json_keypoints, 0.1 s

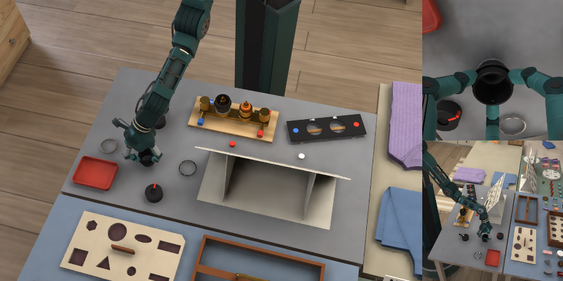R 560 189 52, 0 -1 -100, -99 15 0, 45, tips 0 -31 152, 27 16 152, -27 16 152. Base. Camera 807 928 1321, -30 -43 -85, -79 61 -3
{"arm": {"points": [560.7, 190.1, 171.7, 592.8, 184.2, 51.7, 528.1, 194.1, 51.7], "thumb": [0.0, -30.7, 151.7], "index": [27.0, 15.6, 151.9], "middle": [-27.0, 15.6, 151.9]}, "base": [0.0, 0.0, 0.000]}

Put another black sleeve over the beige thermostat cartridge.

{"arm": {"points": [550.0, 192.4, 188.6, 574.8, 187.8, 68.6, 524.6, 195.0, 68.6], "thumb": [0.0, -20.3, 148.9], "index": [14.1, 8.2, 147.4], "middle": [-14.1, 8.2, 147.5]}}
